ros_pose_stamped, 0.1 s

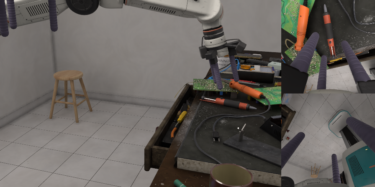R 434 -20 1242, 0 0 -100, 0 -100 0, 116. L 866 425 1022, 27 6 -96, -21 -97 -12, 66. Camera 928 -655 1347, -30 90 -33, 95 32 0
right_pose: {position: {x: 0.4343, y: -0.0196, z: 1.2420}, orientation: {x: 1.000, y: 0.000, z: -0.001, w: 0.000}}
right_gripper: {position: 0.1160}
left_pose: {position: {x: 0.8656, y: 0.4253, z: 1.0217}, orientation: {x: -0.983, y: 0.115, z: -0.132, w: 0.046}}
left_gripper: {position: 0.0660}

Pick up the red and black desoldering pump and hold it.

left_pose: {position: {x: 0.8652, y: 0.4256, z: 1.0216}, orientation: {x: -0.984, y: 0.115, z: -0.131, w: 0.046}}
